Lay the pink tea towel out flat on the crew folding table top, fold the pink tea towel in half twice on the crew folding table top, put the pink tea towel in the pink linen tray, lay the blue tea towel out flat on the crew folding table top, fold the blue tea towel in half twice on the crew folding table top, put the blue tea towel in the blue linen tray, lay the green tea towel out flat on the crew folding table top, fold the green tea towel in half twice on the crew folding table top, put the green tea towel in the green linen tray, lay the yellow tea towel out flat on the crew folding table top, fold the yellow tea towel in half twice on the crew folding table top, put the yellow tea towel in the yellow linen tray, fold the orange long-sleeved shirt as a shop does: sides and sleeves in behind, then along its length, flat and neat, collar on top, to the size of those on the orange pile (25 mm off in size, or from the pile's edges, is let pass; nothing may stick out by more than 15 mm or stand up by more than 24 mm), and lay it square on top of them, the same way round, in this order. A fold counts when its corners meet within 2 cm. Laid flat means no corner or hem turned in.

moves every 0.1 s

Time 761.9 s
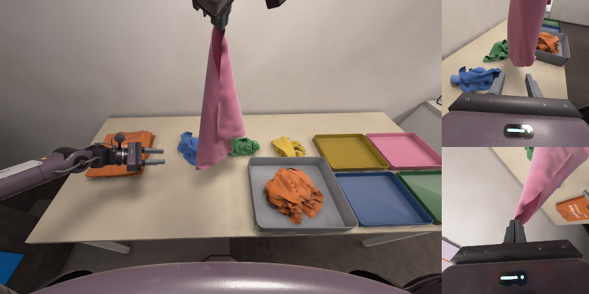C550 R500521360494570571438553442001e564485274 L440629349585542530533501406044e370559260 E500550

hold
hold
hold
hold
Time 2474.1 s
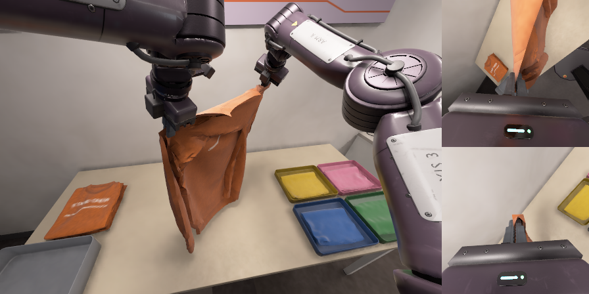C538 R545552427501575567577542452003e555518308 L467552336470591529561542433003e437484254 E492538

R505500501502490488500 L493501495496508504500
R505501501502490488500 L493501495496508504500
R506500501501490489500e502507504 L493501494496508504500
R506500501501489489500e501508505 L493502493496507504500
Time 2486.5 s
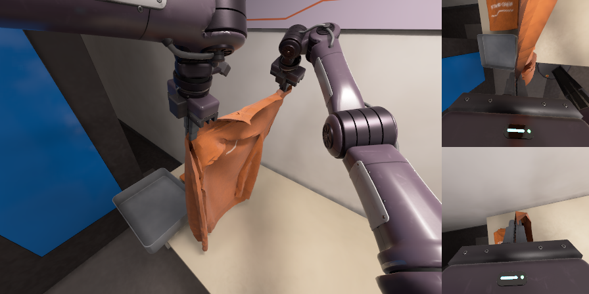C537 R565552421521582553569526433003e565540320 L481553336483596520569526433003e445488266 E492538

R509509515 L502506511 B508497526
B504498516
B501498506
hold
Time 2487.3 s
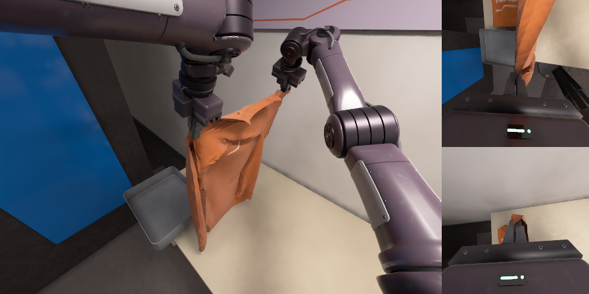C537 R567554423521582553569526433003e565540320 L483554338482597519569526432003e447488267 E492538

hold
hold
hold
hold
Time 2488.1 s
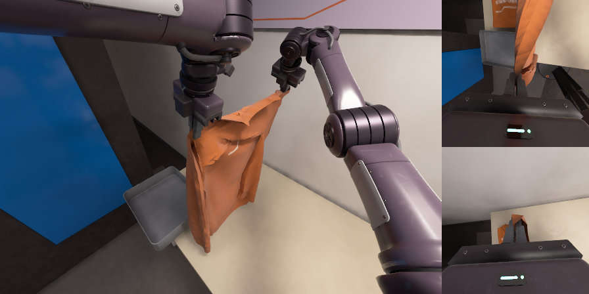C537 R567554423521583552569525432003e564539319 L483554338483597520568526432003e447488266 E492538

hold
R501499504
hold
hold
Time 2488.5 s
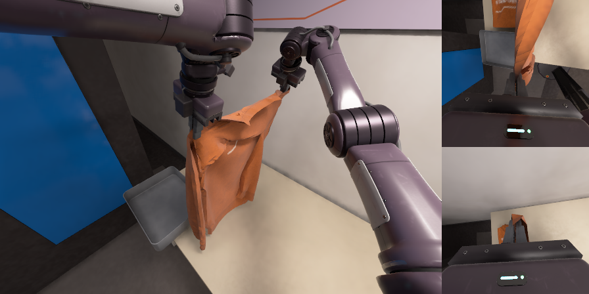C537 R567554423521583552569525432003e564539319 L483554338483597520568526432003e447488266 E492538

hold
hold
hold
hold
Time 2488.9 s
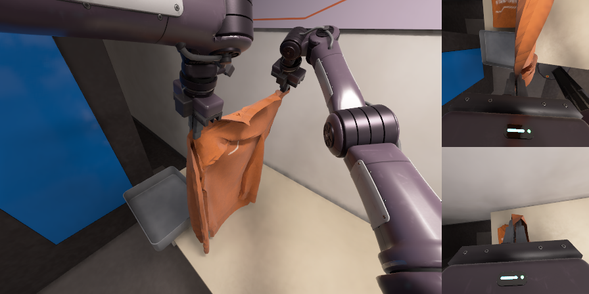C537 R567554423521583552569525432003e564539319 L483554338483597520568526432003e447488266 E492538

hold
hold
hold
hold
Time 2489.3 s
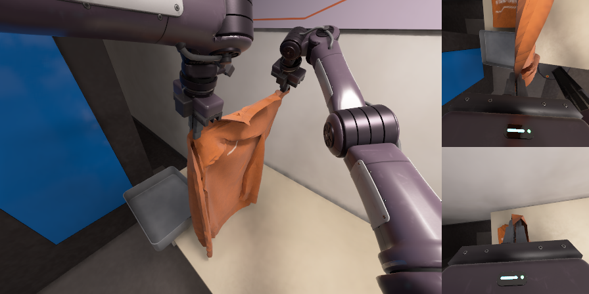C537 R567554423521583552569525432003e564539319 L483554338483597520568526432003e447488266 E492538

hold
hold
hold
hold
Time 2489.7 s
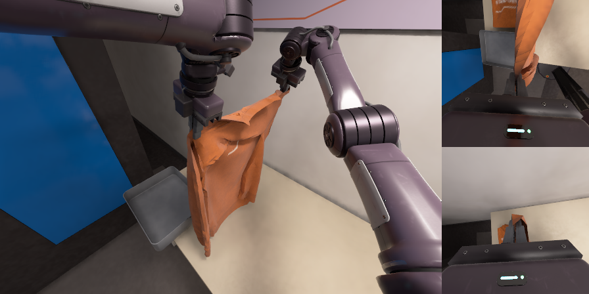C537 R567554423521583552569525432003e564539319 L483554338483597520568526432003e447488266 E492538

hold
hold
hold
hold
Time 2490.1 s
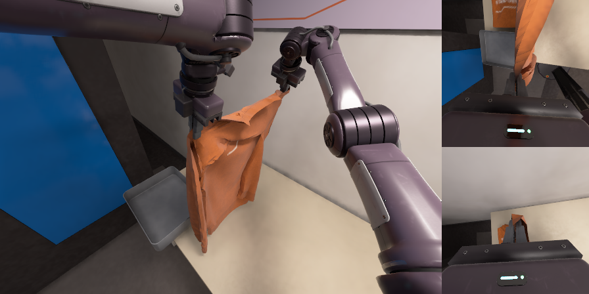C537 R567554423521583552569525432003e564539319 L483554338483597520568526432003e447488266 E492538

hold
hold
hold
hold
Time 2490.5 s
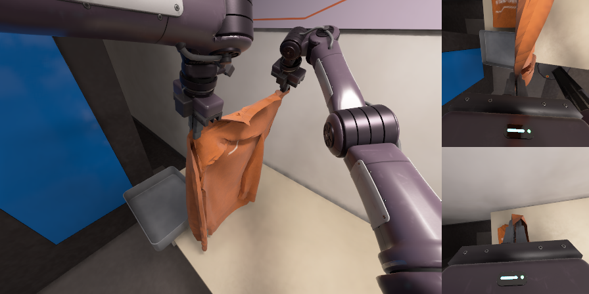C537 R567554423521583552569525432003e564539319 L483554338483597520568526432003e447488266 E492538

hold
hold
hold
hold
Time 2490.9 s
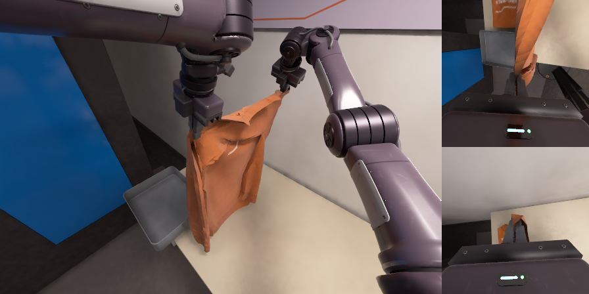C537 R567554423521583552569525432003e564539319 L483554338483597520568526432003e447488266 E492538

hold
hold
hold
hold
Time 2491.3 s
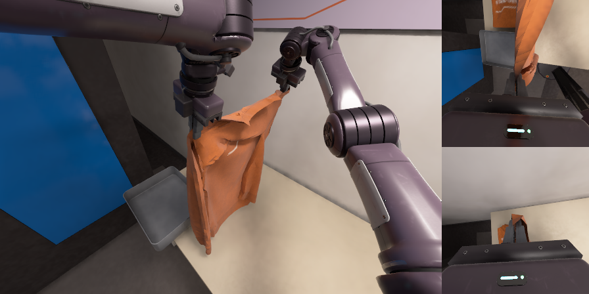C537 R567554423521583552569525432003e564539319 L483554338483597520568526432003e447488266 E492538

R502503504 L497504500
R503507504 L498508499
R504514502 L500516497
R505521500 L501523496
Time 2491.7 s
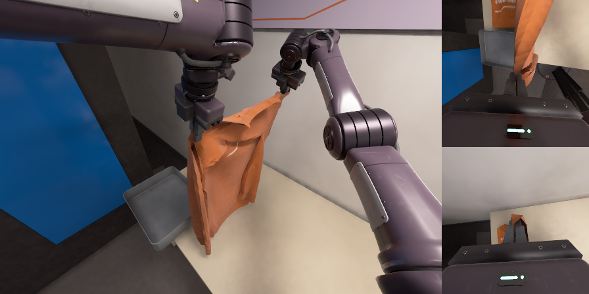C537 R567557422521583552569525433003e566542320 L484557338483597520568526432003e446489268 E492538

R507526499 L502527495
R508527498 L503529494
R510527496e511533499 L505529491
R511528495e509538498 L507528489
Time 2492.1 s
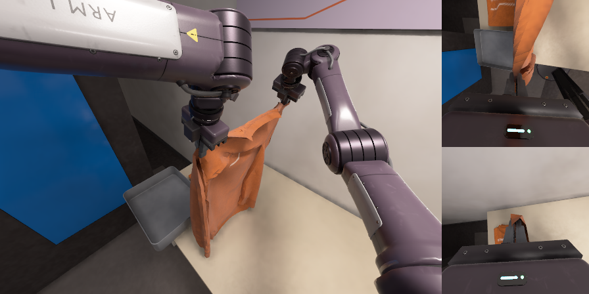C537 R570568419520583552569525433003e570554320 L487569335483597520568526432003e443492272 E492538

R513528494e507539496 L507528489
R513527494e504538494 L508528490
R512524494e502535493 L507526491
R510522495e501531493 L506523491
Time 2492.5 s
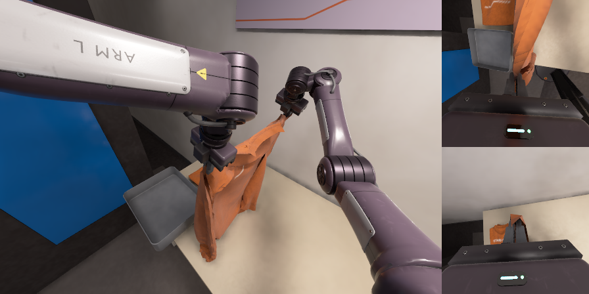C537 R574580415520583552569526433003e571570318 L491580331483596520569526432003e443495277 E492538

R507516497e500523495 L503517493
R505509500e499514497 L500510496
R503504502
R501502503
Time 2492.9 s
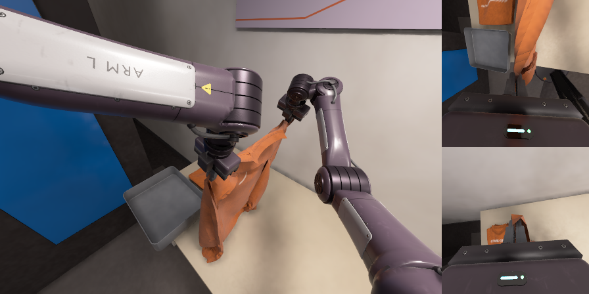C537 R576584413520583552569525433003e571576316 L493584329483597520569526432003e443496278 E492538

L497502499
hold
hold
B499499500
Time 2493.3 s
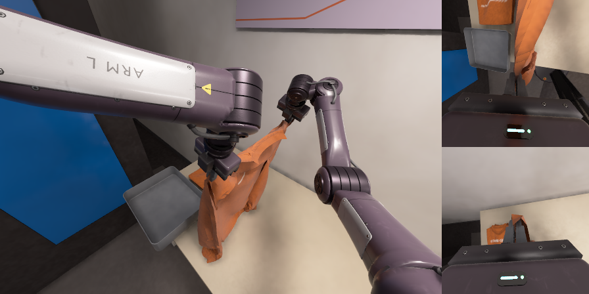C537 R576584413521583552569525432003e571576316 L493584329483597520569526432003e443496278 E492538

B491493500
B479484500
B467475500
B460469500
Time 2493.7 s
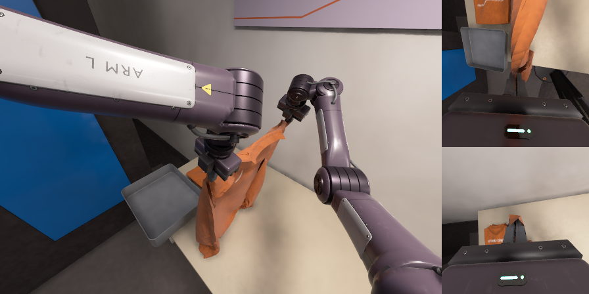C538 R576584412521583552569525432003e573576314 L494584328484597519569525432003e445496275 E492538

B457467500
B460469499
B467475500
B478484501
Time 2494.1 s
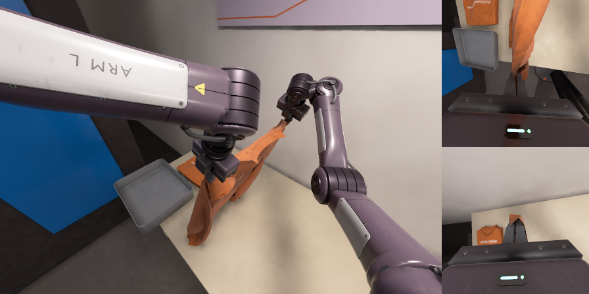C538 R574584411520583552569526433003e565576314 L491584327482596520568527432003e437495275 E492538

B490494500
hold
hold
hold
